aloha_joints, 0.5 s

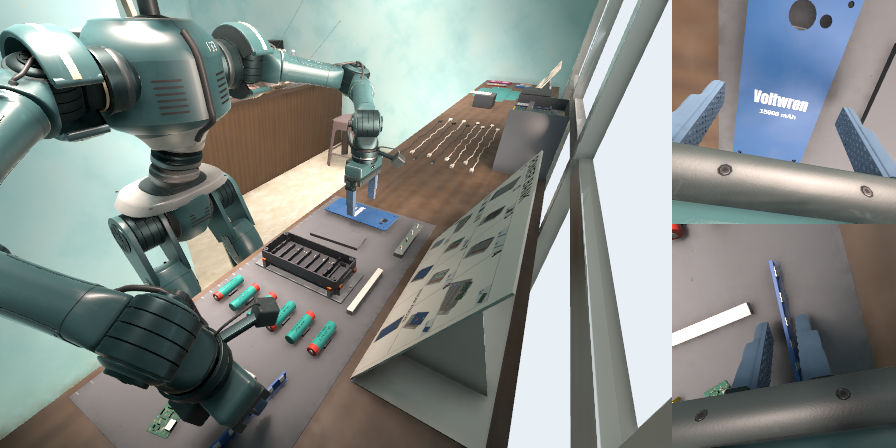R joints 66 51 -73 69 -84 76 -71, 541 -323 36, 3 34 -94, 99 -11 0, 22. L joints 75 51 -90 109 -103 82 56, 424 216 43, 0 0 -100, -4 -100 0, 100. Torso joints 430. Base. Camera 754 -465 462, -43 72 -54, 85 52 2
[1.306, 0.893, -1.572, 1.897, -1.798, 1.430, 0.983, 0.91, 1.156, 0.894, -1.281, 1.200, -1.459, 1.321, -1.243, 0.20, 0.430, 0.000, 0.000, 0.000]

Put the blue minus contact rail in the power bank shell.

[1.306, 0.893, -1.572, 1.897, -1.798, 1.430, 0.983, 0.91, 1.144, 0.888, -1.283, 1.188, -1.461, 1.308, -1.253, 0.20, 0.430, 0.000, 0.000, 0.000]
